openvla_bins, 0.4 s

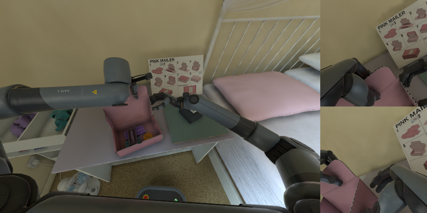R -40 -14 587, -90 43 -5, -36 -68 63, 47, tips 17 15 123, 26 79 125, 6 78 125, -15 79 121. L -120 -55 528, 10 64 76, 29 72 -63, 0, tips 17 -38 123, 24 -52 124, 6 -50 124, -13 -48 120. Base. Head 3 48. Camera 1362, 0 -67 -74

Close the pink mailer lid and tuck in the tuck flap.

111 132 125 128 128 128 67 129 140 126 127 121 127 128 124 127 128 128 128 128 128 128 128 128 128 0 128 128 128 128 128 128 128 128 128 128 128 128 128 128 128 128 128
